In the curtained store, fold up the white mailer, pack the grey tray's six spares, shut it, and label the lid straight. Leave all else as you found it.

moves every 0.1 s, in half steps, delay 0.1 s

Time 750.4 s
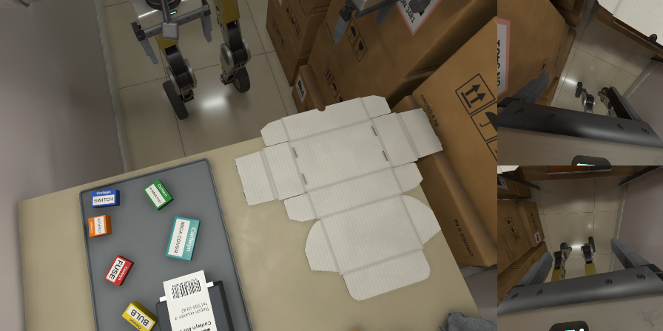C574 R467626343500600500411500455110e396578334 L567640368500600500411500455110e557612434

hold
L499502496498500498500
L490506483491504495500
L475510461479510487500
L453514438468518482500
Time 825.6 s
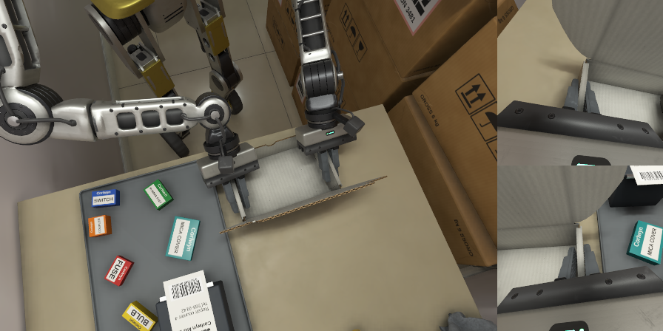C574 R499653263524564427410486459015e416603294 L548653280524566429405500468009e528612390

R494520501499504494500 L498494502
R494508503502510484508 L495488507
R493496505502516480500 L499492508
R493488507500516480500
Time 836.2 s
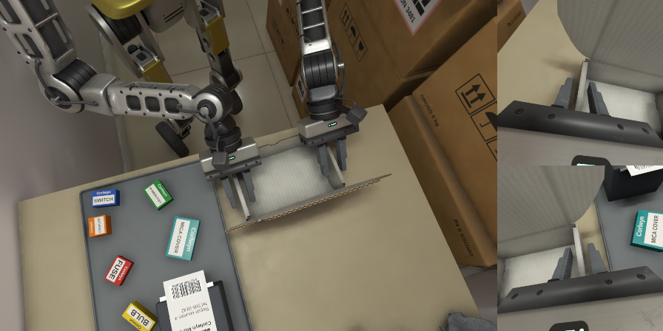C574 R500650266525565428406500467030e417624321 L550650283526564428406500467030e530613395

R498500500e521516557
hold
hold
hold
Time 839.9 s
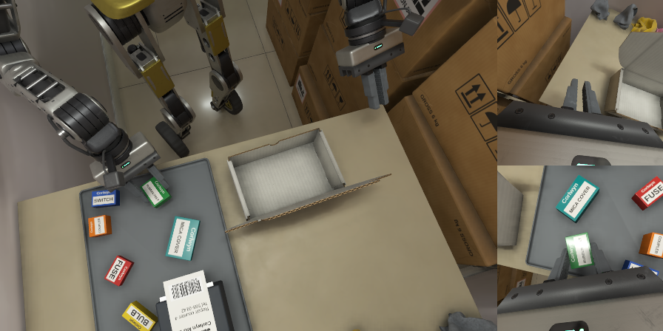C574 R453648271531587461422500438039e380620334 L569629313537564433413500452011e542612419

R528424499500504500500
R552452500500506500500
R580480504500508500500
R598500508500510500500
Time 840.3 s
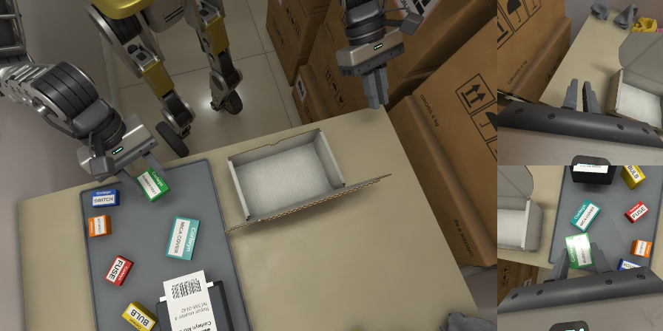C574 R459632272530587460420500440039e388620324 L569629313537564433413500451011e542612419

R603510513500512500500
R603510517500512498500
R601508518500510498500
R599506518500510500500
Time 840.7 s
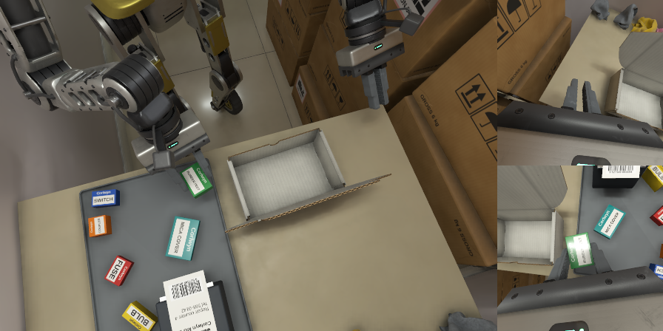C574 R481633274526587458415500447039e409623320 L569629313537564433413500451011e542612419

R601506518500510500500
R603506519500510498500
R602508521498512498500
R602510521498512500500
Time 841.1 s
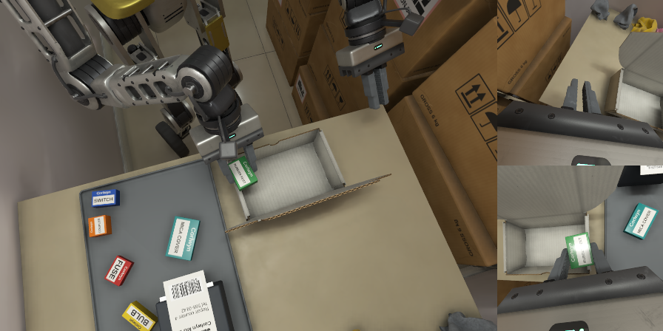C574 R502635278523587456411500454039e429622321 L569629313537564433413500451011e542612419

R602510521500510500500
R602510521500510498500
R600510520500512498500
R594510522500510498500
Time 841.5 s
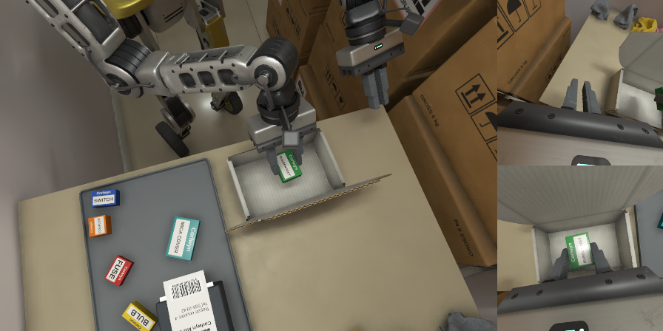C574 R524637283519587454408499462039e449615324 L569629313537564433413500451011e542612419

R559506515500506498500
hold
R500502498
hold
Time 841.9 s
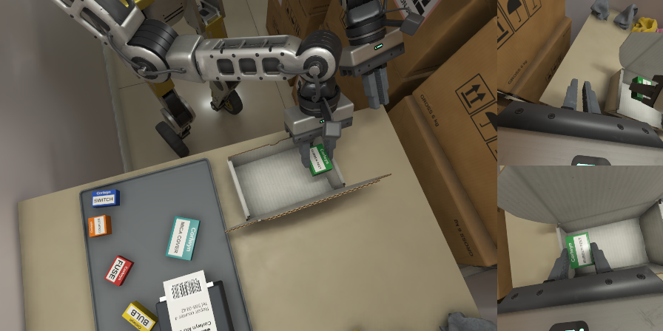C574 R538638286517586452406500467039e460608327 L569629313537564433413500451011e542612419

hold
R498536498
R499570494502500502500
R497586492
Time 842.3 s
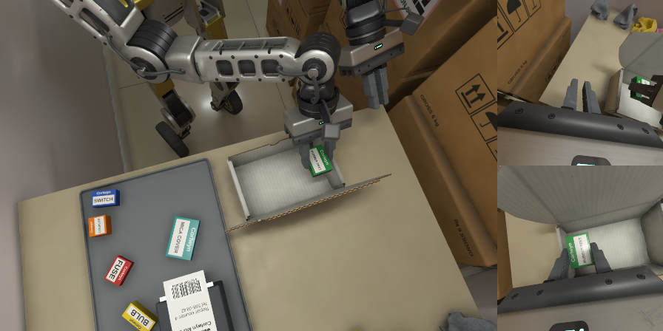C574 R538641285517586453406500467039e459609327 L569629313537564433413500452011e542612419

R497576492
R495556495
R496532500
R500514500
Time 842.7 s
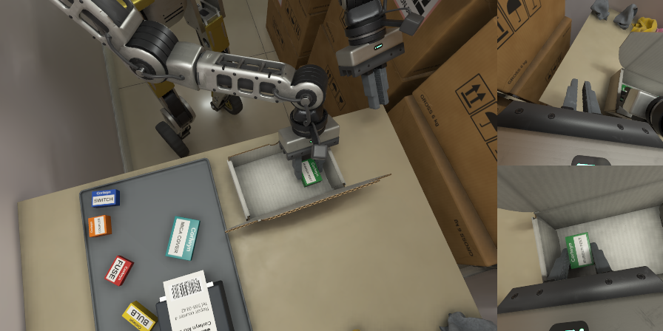C574 R537657284516587453406499467039e458610328 L569629313537564433413500451011e542612419

R500504500500500500515
R500502500500500500508
R500494500
R500454498e499494488
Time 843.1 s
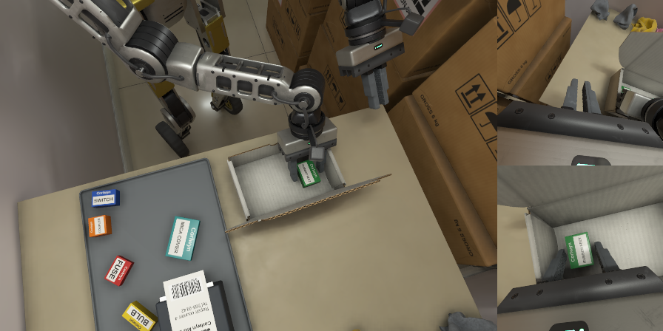C574 R537658284516587453406500467046e458610328 L569629313537564433413500452011e542612419

R500412498e502490482
R496398498
R482408496502502500507
R449436486500510500500
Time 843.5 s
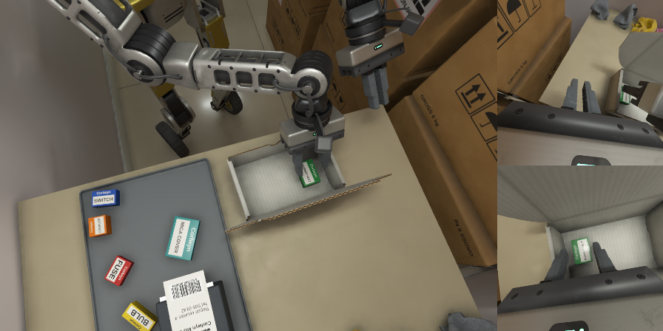C574 R536644284516587453406500467047e458609326 L569629313537564433413500452011e542612419

R414468477500518500506
R395488471500520502500
R389494468500520502506
R389498466500520502500
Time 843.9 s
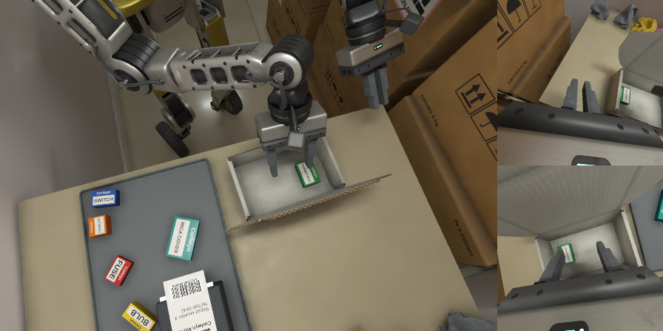C574 R521634279512587452403500476060e450614323 L569629313537564433413500452011e542612419

R388498464500520500506
R388498464500522500500e431522486
R390498464500522502506
R393498465500520502500
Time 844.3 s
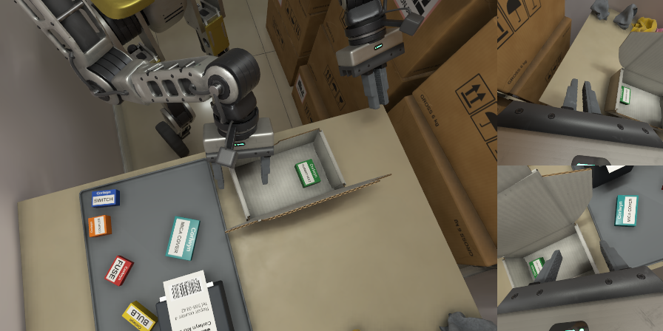C574 R497633272505587451400500490072e435620321 L569629313537564433413500452011e542612419

R398498463500520502503
R411498451500520502500
R427500435500520500500
R448502415500520500500
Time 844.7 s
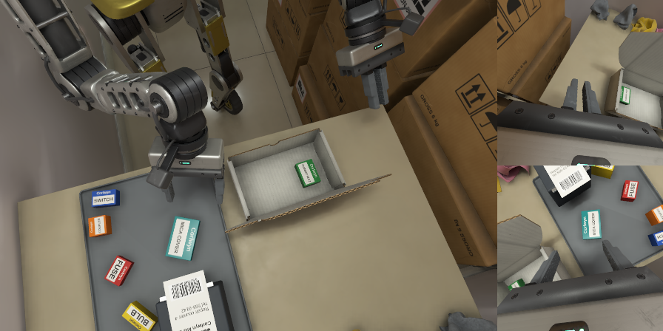C574 R476633263497587450400500505081e423622319 L569629313537564433413500452011e542612419

R465500407500518500500
R481498437500512502500
R495500477
L500500502
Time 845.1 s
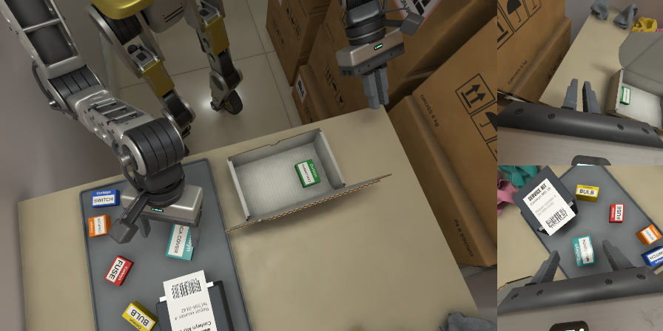C574 R467633247491587452402500517081e422619313 L569629313537564433413500452011e542612419

hold
R500506502
R500542502
R500580500
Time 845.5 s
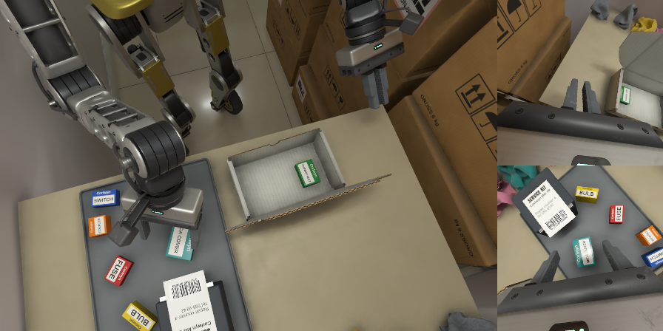C574 R467633246490587451402499518081e422619313 L569629313537564433413500452011e542612419

R500602502e477518527
R501600504500498498500
R504572502
R504540500
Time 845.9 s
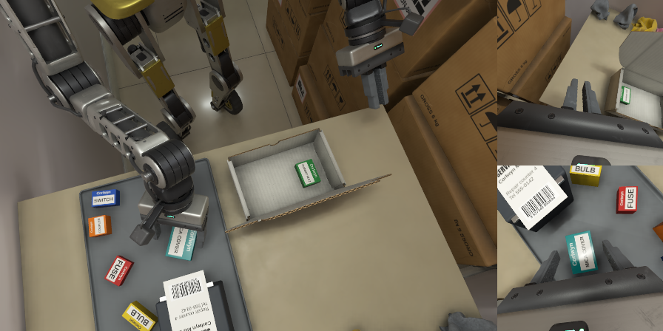C574 R467652247491587451402499517081e419622318 L569629313537564433413500452011e542613419

R502516500
hold
hold
R500500500500500500466
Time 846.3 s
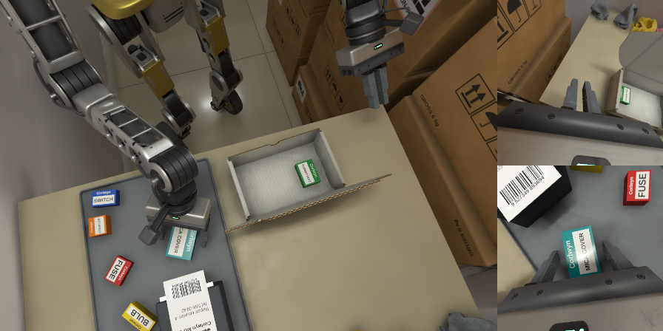C574 R468658247491587451401500517081e418623319 L569629313537564433413500452011e542613419

hold
hold
hold
R500492500
R502452500
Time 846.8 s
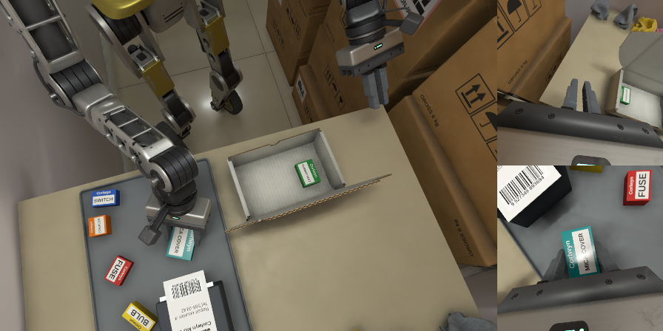C574 R468658247491587451401500517053e418623319 L569629313537564433413500452011e542613419

R504410500
R502392502
R501398510
R508428535500494500500
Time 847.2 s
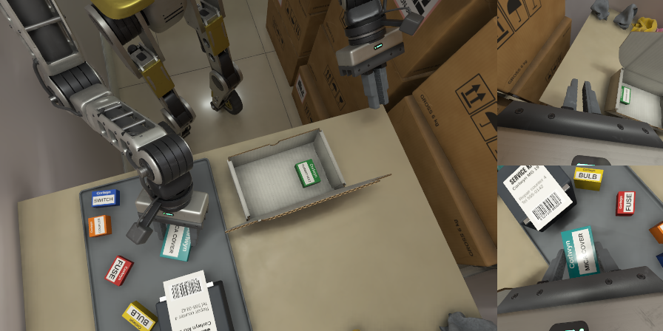C574 R468642247492587451401500517053e421621316 L569629313537564433413500452011e542613419

R519462563500486500500
R535492579500480502500e495512526
R553506577500478502500
R575512560500476500500
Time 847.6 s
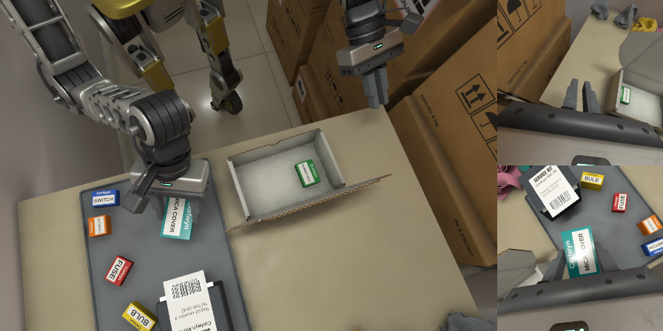C574 R472632259496587450400500508053e421622318 L569629313537564433413500452011e542612419

R593514544502476498500
R605514535500476500500
R609512533500476500500
R609510531500476498500
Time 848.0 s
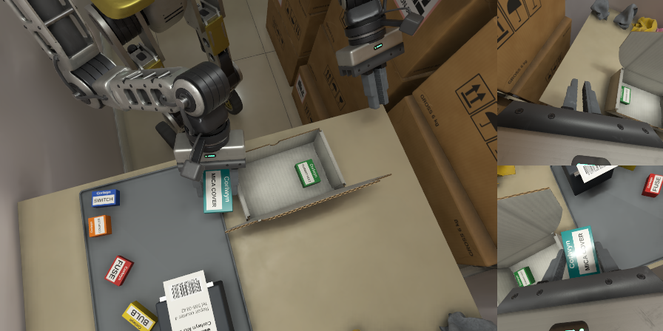C574 R491635269504587451400499490053e430622321 L569629313537564433413500451011e542612419

R609512531500476498500
R611512534500476498500
R605512533500476498500
R566506522500484498500
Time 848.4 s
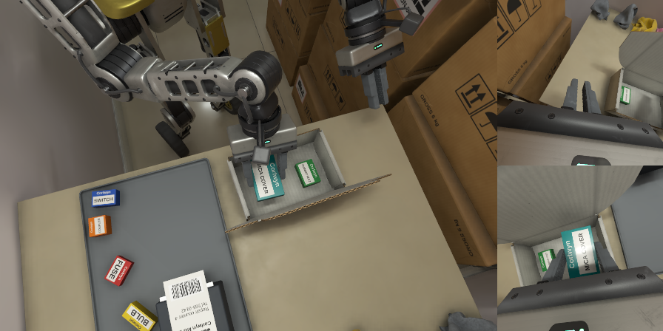C574 R514638277513587452404499473053e444617323 L569629313537564433413500451011e542612419

R523502507
hold
hold
hold
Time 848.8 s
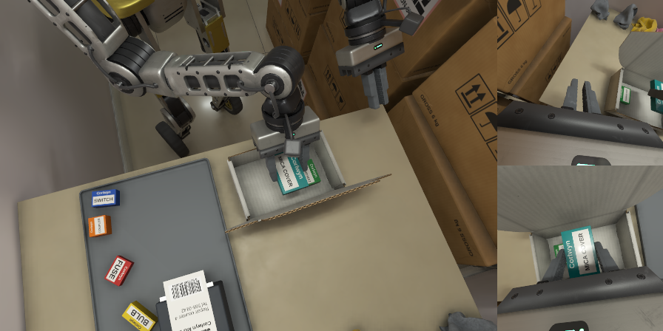C574 R523638279517587453406500467053e448615324 L569629313537564433413500452011e542612419

hold
R498534502
R498568502e483512504
R498582502
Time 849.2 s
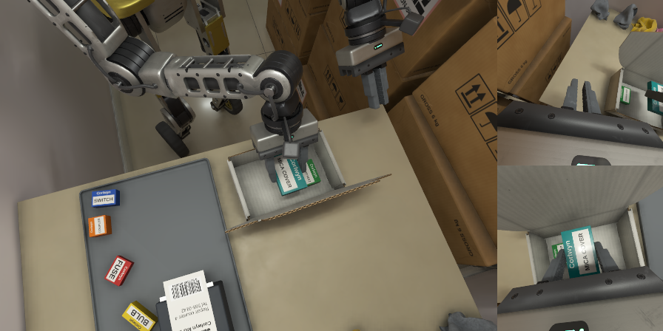C574 R523643280517587453406500467053e448616324 L569629313537564433413500452011e542612419

R500574500500500500500
R500556502
R500532502
R500512500
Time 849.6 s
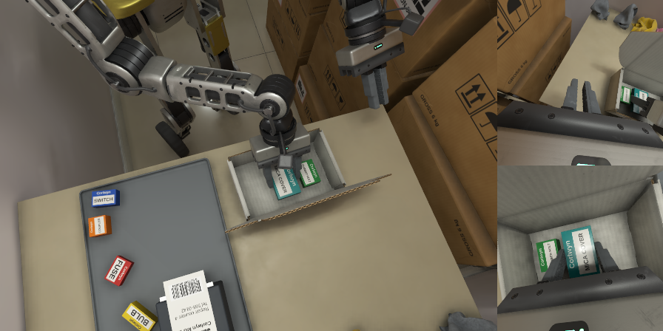C574 R523657280516587453406500467053e445618326 L569629313537564433413500451011e542612419

R500504500500500500514
R500500500500500500508
hold
hold
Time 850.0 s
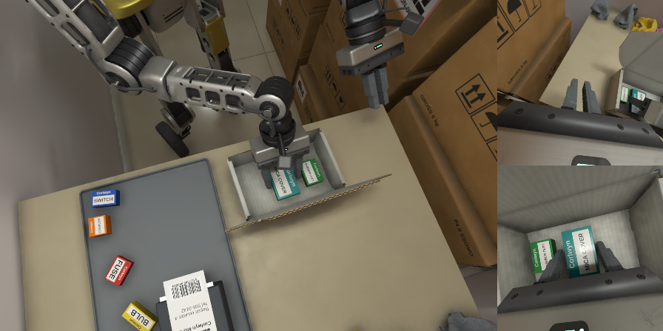C574 R523658280517587453406500467061e445618326 L569629313537564433413500452011e542612419

R500492500
R500458496
R499420494
R495402493
